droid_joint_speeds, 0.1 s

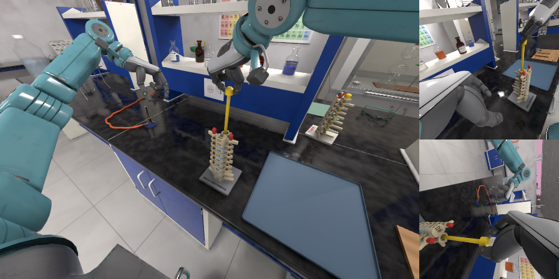R joints 128 1 -94 78 92 -54 -5, 502 136 388, 55 -9 -83, 17 99 1, 8, tips 16 30 124, 16 62 125, 7 45 62. L joints 96 59 -59 57 115 -98 -19, 502 398 327, -27 -38 -88, -82 57 0, 29, tips 15 -16 125, 15 -77 126, 7 -43 74. Torso joints 361. Base. Head 23 40. Camera 129 34 527, 71 30 -64, 40 -92 0

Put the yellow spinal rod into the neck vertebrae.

[-0.17, 0.06, -0.18, 0.32, -0.37, 0.20, 0.36, 1.00, -0.011, -0.006, 0.007, 0.000, 0.000, 0.000, 0.000, 0.000, 0.000, 0.00, -0.01, 0.00, 0.00, 0.00, 0.00, 0.00, 0.70, 0.000, 0.000, 0.000, 0.000, 0.000, 0.000, 0.000, 0.000, 0.000, 0.000, 0.000, 0.000, 0.00, 0.00, 0.00]
